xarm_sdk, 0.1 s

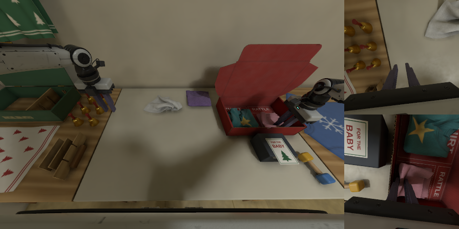R 494 -571 36, 2 0 -100, 100 -1 2, 18. L 542 315 124, 0 1 -100, -1 -100 -1, 28. Base. Head 0 50. Camera 147 0 549, 64 0 -77, 0 -100 0
right.set_servo_cartesian([494.1, -570.7, 35.9, 178.7, -0.1, 89.7])
right.set_gripper_position(121)
left.set_servo_cartesian([542.2, 314.5, 123.7, -179.7, -0.3, -0.5])
left.set_gripper_position(184)
base.move(0.0, 0.0, 0.0)
head.move(-0.1, 49.9)

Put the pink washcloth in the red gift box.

right.set_servo_cartesian([495.2, -570.7, 39.4, 179.3, -0.1, 89.7])
right.set_gripper_position(154)
left.set_servo_cartesian([542.4, 314.3, 123.5, -179.6, -0.2, -0.5])
base.move(-0.1, 0.0, 0.0)
head.move(-0.1, 49.8)
